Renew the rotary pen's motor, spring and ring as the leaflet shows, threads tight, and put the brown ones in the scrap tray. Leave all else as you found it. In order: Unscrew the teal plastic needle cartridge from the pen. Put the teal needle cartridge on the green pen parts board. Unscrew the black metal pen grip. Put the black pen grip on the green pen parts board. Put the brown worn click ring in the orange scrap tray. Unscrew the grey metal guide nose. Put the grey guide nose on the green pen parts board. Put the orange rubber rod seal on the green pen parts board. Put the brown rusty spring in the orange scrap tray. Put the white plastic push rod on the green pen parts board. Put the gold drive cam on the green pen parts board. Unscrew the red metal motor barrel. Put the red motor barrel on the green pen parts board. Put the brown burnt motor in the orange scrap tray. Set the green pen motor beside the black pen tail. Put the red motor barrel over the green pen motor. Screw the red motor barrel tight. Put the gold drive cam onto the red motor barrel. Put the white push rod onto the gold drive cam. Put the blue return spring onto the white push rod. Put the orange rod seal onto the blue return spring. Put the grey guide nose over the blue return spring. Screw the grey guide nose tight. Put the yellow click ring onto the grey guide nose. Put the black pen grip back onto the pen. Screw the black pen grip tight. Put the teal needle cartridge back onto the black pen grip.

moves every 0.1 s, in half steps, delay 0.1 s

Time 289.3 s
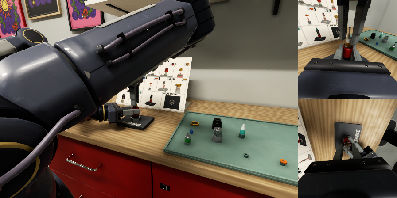C516 R483548401500600500475500403028e517482331 L486555403592509539539500408029e390487398

hold
R499498498
hold
R497498499502500499497
hold
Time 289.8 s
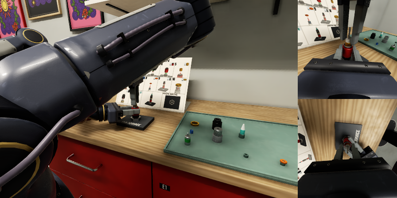C516 R483548401500600500475500403022e517482331 L486555403592509539539500408029e390487398

R498498496500500500497
hold
R499498498500500500497
hold
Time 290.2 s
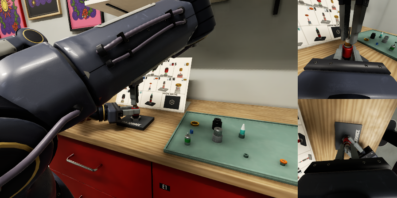C516 R483548401500600500475500403016e517482331 L486555403592509539539500408029e390487398

R499500498500500500497
hold
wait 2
R497496499
R497494499
